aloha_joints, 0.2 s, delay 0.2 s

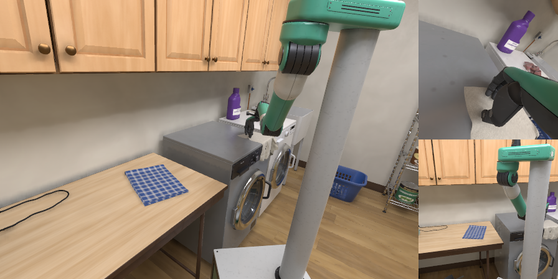R joints 105 32 67 11 -64 -17, -56 -728 870, 2 0 -100, 0 -100 0, 39, tips 20 29 153, 29 88 154, 6 89 154. Camera 517 780 1393, -17 -92 -35, -99 15 8
[1.835, 0.562, 1.167, 0.199, -1.112, -0.292, 0.33, 0.020, 0.029, 0.153, 0.029, 0.088, 0.154, 0.006, 0.089, 0.154]

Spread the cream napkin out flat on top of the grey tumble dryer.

[1.755, 0.524, 1.217, 0.148, -1.110, -0.201, 0.33, 0.022, 0.029, 0.153, 0.030, 0.088, 0.155, 0.006, 0.089, 0.154]
